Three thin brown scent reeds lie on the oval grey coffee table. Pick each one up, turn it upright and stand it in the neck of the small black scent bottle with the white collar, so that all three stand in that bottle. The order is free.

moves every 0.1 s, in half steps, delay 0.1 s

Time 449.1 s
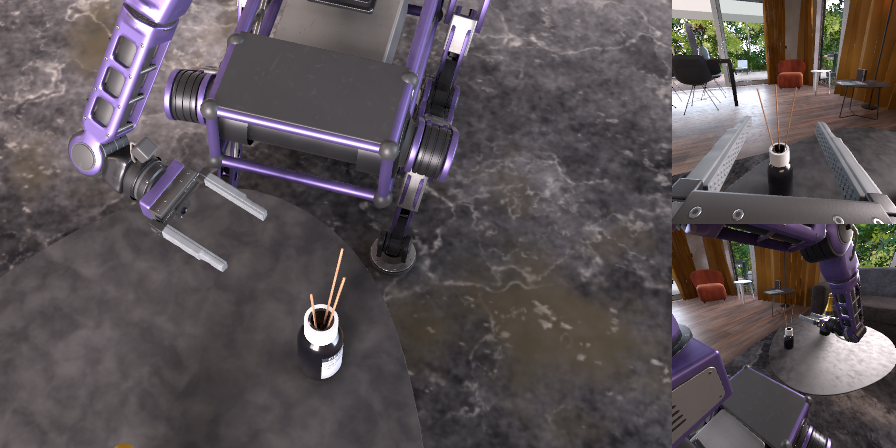C559 R480828441583503445445512418080e463754511

hold
hold
hold
hold
hold
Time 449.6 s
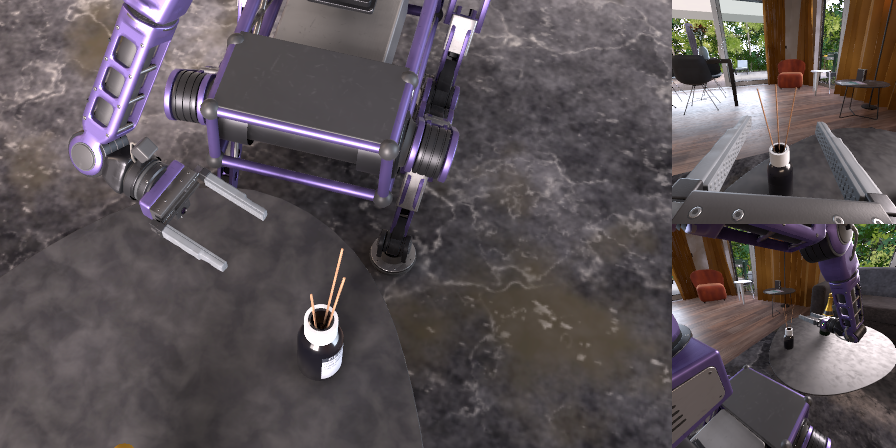C559 R480828441583503445445512418080e463754511

hold
hold
hold
hold
hold
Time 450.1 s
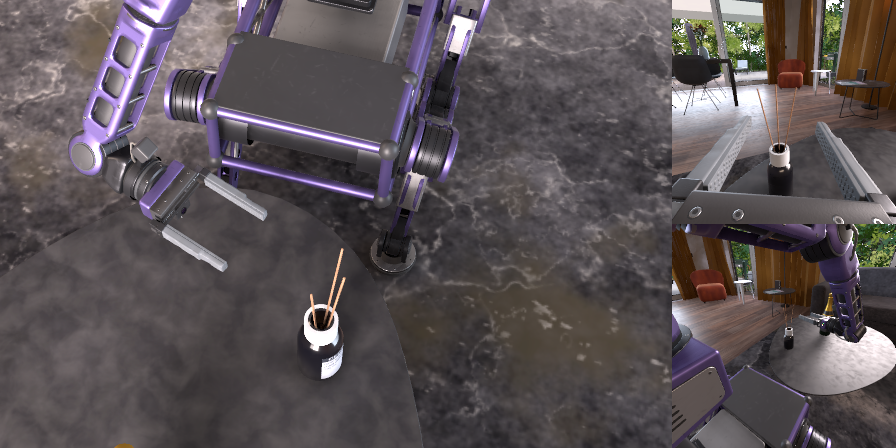C559 R480828441583503445445512418080e463754511

hold
hold
hold
hold
hold
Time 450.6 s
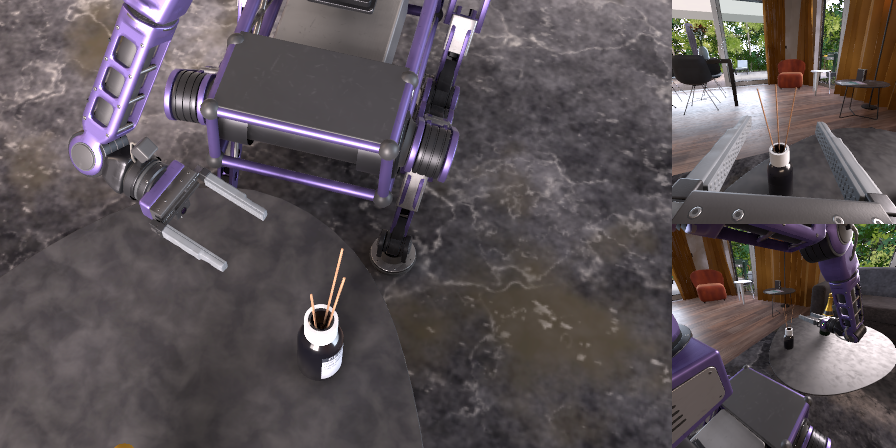C559 R480828441583503445445512418080e463754511

hold
hold
hold
hold
hold
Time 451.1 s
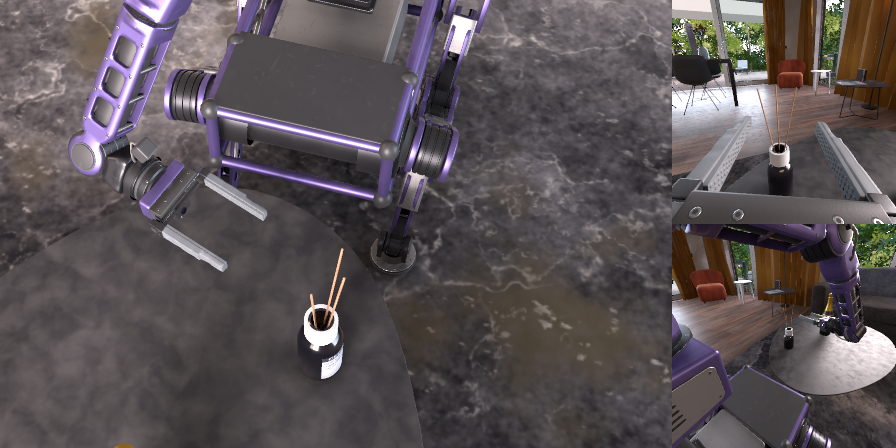C559 R480828441583503445445512418080e463754511

hold
hold
hold
hold
hold
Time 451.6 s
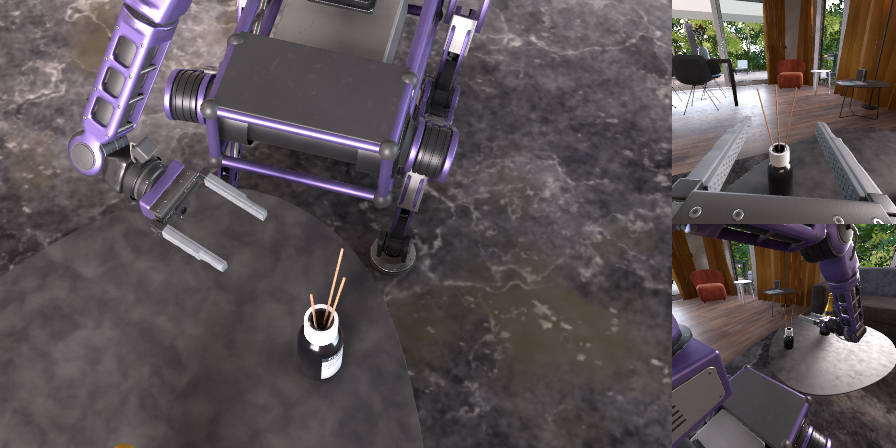C559 R480828441583503445445512418080e463754511

hold
hold
hold
hold
hold
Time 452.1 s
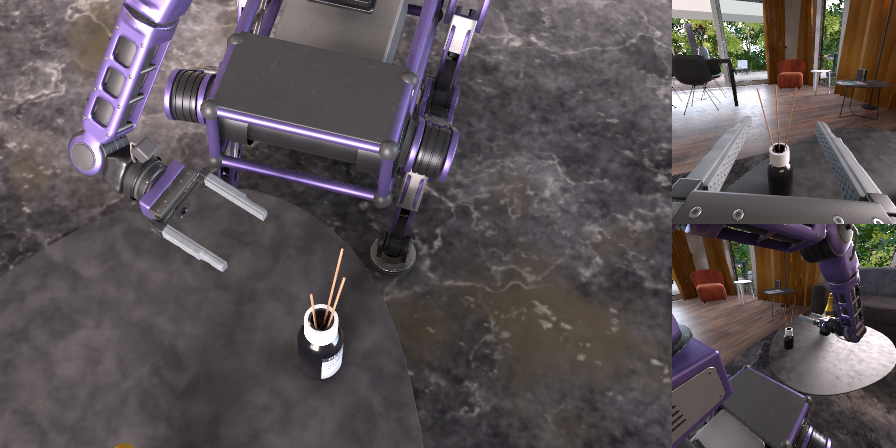C559 R480828441583503445445512418080e463754511

hold
hold
hold
hold
hold
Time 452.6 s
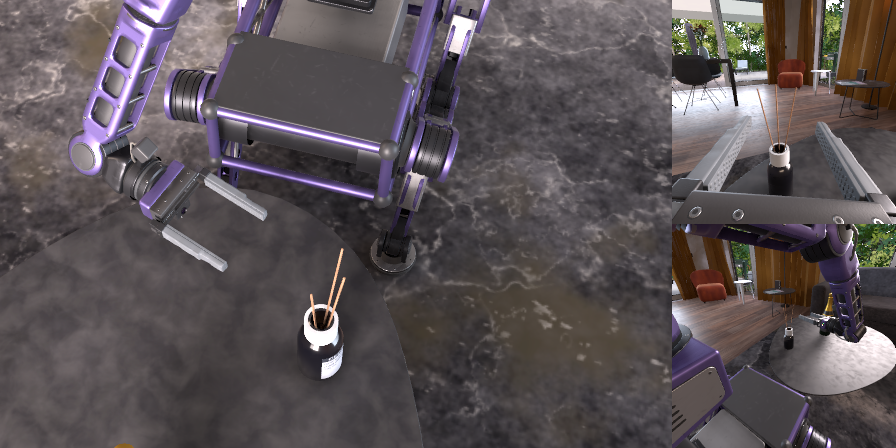C559 R480828441583503445445512418080e463754511

done
